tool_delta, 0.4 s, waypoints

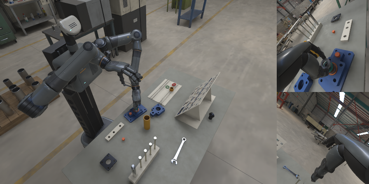R -68 507 601, 46 86 -21, 78 -50 -37, 96, tips 17 -13 122, 29 106 123, 6 107 125, -18 107 121. L -74 961 818, 1 100 -4, -13 4 99, 19, tips 16 -23 123, 26 -71 125, 6 -45 63, -13 -42 57. Base. Camera 1839, -4 70 71, 100 6 0

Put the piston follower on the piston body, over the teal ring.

R499500500 L499501501500500500485t502487497i499513497m500500500r500501501 B500500500
